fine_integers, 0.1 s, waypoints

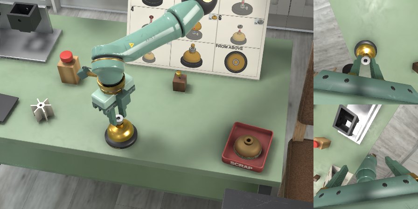R 469 -105 254, 0 0 -100, 0 -100 0, 110. L 545 437 83, 1 0 -100, -95 -31 -1, 26. Base. Camera 853 1259 1114, -30 -58 -75, -85 52 -6
46934,-10480,25406,31410,1,-29,11000,54476,43665,8286,-25399,18417,-50,2598,0,0,0

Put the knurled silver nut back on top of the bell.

46889,-10476,25437,31412,0,-15,11000,54325,43766,8126,-25309,18536,-15,2147,-12,-6,0
